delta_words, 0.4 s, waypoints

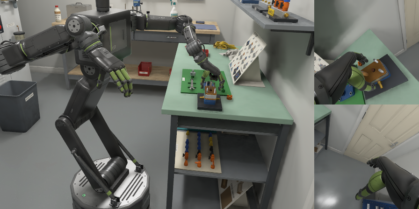R -134 352 826, 0 100 -1, 92 -1 -38, 96, tips 15 -12 123, 21 106 124, 4 106 125, -13 107 122, -28 104 102. L 293 534 1303, 0 100 1, -99 0 13, 75, tips 15 -2 125, 24 -91 126, 6 -92 125, -10 -40 66, -21 -39 60. Base. Camera 1489, 1 44 90, 100 -2 0

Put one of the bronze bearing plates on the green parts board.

R near 1 tipaway 0 L down 11 cw 1 close 1t500501500i500500500m500500500r500500500l500500499 B500500500
